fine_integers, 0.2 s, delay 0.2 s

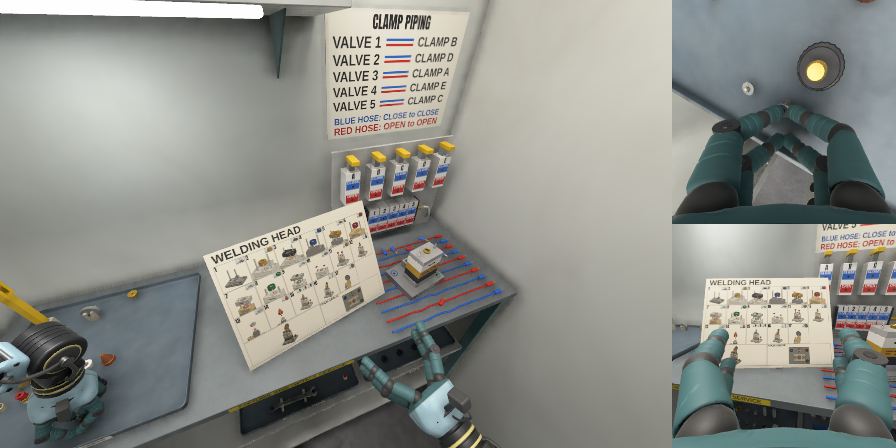R 356 -64 1012, 76 64 7, 64 -77 0, 112, tips 19 -66 131, 19 66 131, -19 66 131, -19 -66 131. L 175 549 878, -26 22 -94, 72 -60 -34, 2, tips 19 10 129, 19 -8 129, -19 -6 130, -19 5 131. Base. Camera 135 15 1481, 77 12 -62, 16 -99 0
35624,-6376,101156,-17481,-6355,-18699,11170,1857,-6595,13112,1857,6580,13117,-1857,6580,13117,-1857,-6584,13115,17451,54905,87778,-25517,-11938,2103,224,1862,1029,12942,1857,-814,12895,-1857,-577,13047,-1857,516,13055,0,0,0

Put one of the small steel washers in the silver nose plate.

35625,-6379,101155,-17479,-6344,-18695,11170,1858,-6583,13116,1857,6567,13123,-1857,6567,13123,-1857,-6567,13123,17416,54873,87326,-25517,-11938,2097,0,1862,492,12736,1857,446,12223,-1857,832,12301,-1857,-964,12318,-6,7,0
